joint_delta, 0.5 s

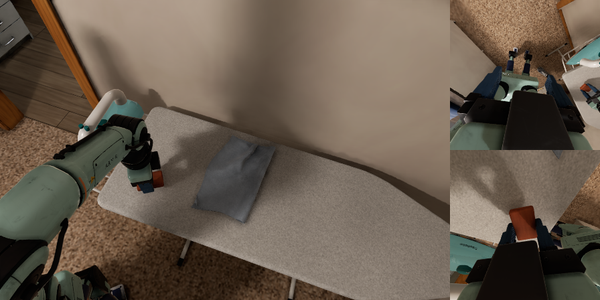R joints 9 -16 -34 119 -21 56 66, 126 -458 937, 0 1 -100, -98 22 0, 44. L joints -55 23 -9 58 -17 107 41, 296 -21 1184, 0 0 -100, 0 -100 0, 94. Torso joints 279. Camera -203 -475 1596, 43 -28 -86, -45 -89 7

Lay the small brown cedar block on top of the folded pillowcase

R525668245294731537131490
